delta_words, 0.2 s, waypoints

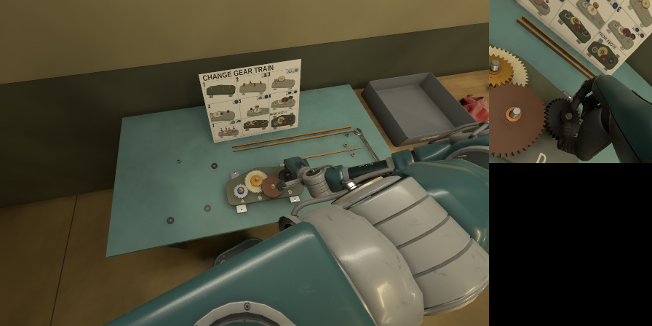R 175 704 296, 0 100 3, -19 -3 98, 11, tips 18 27 107, 18 64 108, 6 44 65, -10 42 57, -22 42 52. Base. Camera 1615, 0 90 45, 100 0 0

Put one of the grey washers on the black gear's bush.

R down 6 away 2 tipaway 0 close 11t500503498i500496498m500500500r500500500l500500500 B500500500
